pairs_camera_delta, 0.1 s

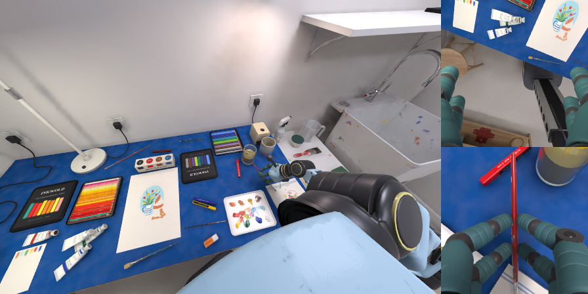R 216 139 753, -43 26 86, 65 -57 50, 3, tips 19 -10 131, 19 9 131, -19 10 131, -19 -10 131. L -503 76 208, 0 66 75, 83 -42 37, 112, tips 19 66 131, 19 -66 131, -19 -66 131, -19 66 131. Base. Head -34 49. Camera 731, 0 -66 -75

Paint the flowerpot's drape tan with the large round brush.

R: position x=-6 y=-3 z=+4 rotation rx=+0.0 ry=-0.1 rz=+0.1 grip=-2 thumb thumb_x=+0 thumb_y=+3 thumb_z=-1 index index_x=+0 index_y=-5 index_z=-2 middle middle_x=+0 middle_y=-4 middle_z=-1 ring ring_x=+0 ring_y=+4 ring_z=-1 | L: position x=+0 y=+0 z=+0 | base forward=+0 left=+0 turn_left=+0.0
